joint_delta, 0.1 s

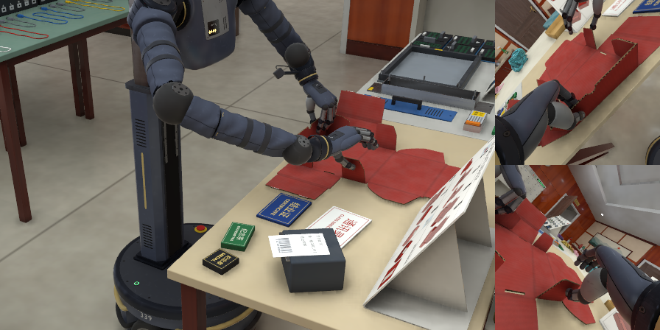R joints 60 44 -88 80 8 26 49, 608 -86 880, 39 57 -72, 25 69 68, 52, tips 15 13 124, 21 79 126, 4 80 125, -12 80 121, -28 82 110. L joints 23 34 -53 129 12 -86 49, 417 87 844, 1 0 -100, -97 25 -1, 0, tips 16 -39 124, 21 -52 126, 5 -49 123, -13 -46 121, -28 -49 110. Torso joints 700. Base. Camera 1098 -1535 1624, -44 77 -46, 87 50 1

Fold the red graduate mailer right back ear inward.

R510478493509498465508497t501503500i500500500m500499500r499499500l500500500 L497501498493501507499501t501470485i498525487m499506496r501503499l500500500 B500500500
